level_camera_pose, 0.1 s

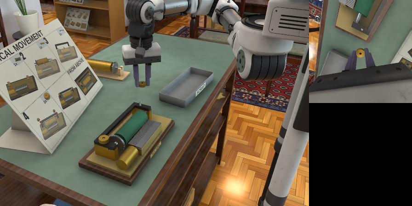R -38 425 820, 0 100 0, -97 0 -23, 24. Base. Camera 1391, 0 52 85, 100 0 0
R490606455500600500403500477024 B500500500

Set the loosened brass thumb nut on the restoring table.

R491611460500600500401500514000
